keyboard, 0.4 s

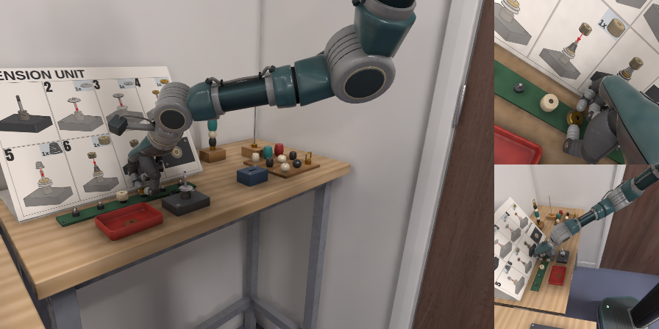R -215 291 670, -2 100 -3, -69 1 72, 13, tips 18 27 107, 18 65 108, 7 44 68, -9 40 61, -21 40 55. Base. Camera 1154, 1 31 95, 100 -2 0

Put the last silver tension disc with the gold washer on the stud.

> a1 r7 x13 ring -1 1 0
